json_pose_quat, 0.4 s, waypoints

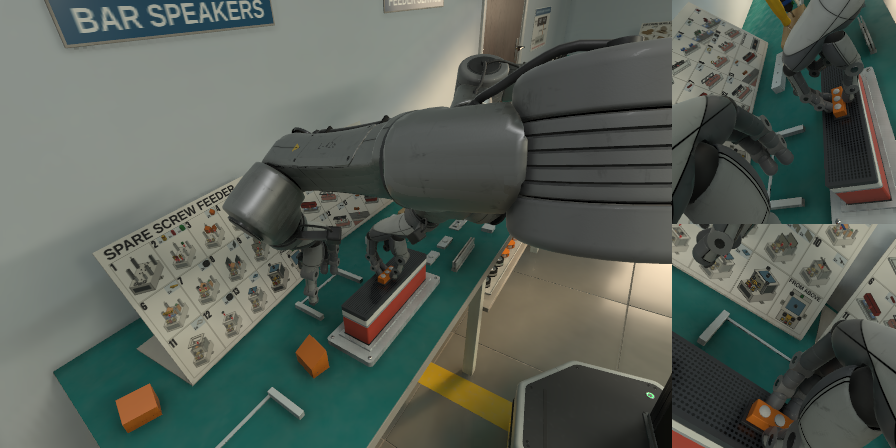R 570 215 108, 3 -1 -100, 97 -26 3, 12, tips 16 37 133, 25 65 135, 7 66 134, -11 47 61. L 634 364 178, -1 0 -100, -21 98 0, 65, tips 12 -11 134, 26 -91 136, 7 -91 135, -11 -43 71. Base. Camera 354 772 565, 44 -75 -49, -89 -45 -11
{"right": {"position": [0.570, 0.215, 0.108], "rotation": [0.013, 0.793, 0.609, 0.010], "gripper": 0.012, "thumb": [0.016, 0.037, 0.133], "index": [0.025, 0.065, 0.135], "middle": [0.007, 0.066, 0.134], "ring": [-0.011, 0.047, 0.061]}, "left": {"position": [0.634, 0.364, 0.178], "rotation": [0.003, 0.106, -0.994, 0.000], "gripper": 0.065, "thumb": [0.012, -0.011, 0.134], "index": [0.026, -0.091, 0.136], "middle": [0.007, -0.091, 0.135], "ring": [-0.011, -0.043, 0.071]}, "base": [0.000, 0.000, 0.000]}

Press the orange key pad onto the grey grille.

{"right": {"position": [0.571, 0.214, 0.106], "gripper": 0.000, "thumb": [0.016, 0.043, 0.132], "index": [0.025, 0.062, 0.134], "middle": [0.007, 0.064, 0.133]}, "left": {"thumb": [0.012, -0.010, 0.134], "middle": [0.007, -0.092, 0.135], "ring": [-0.011, -0.043, 0.070]}}
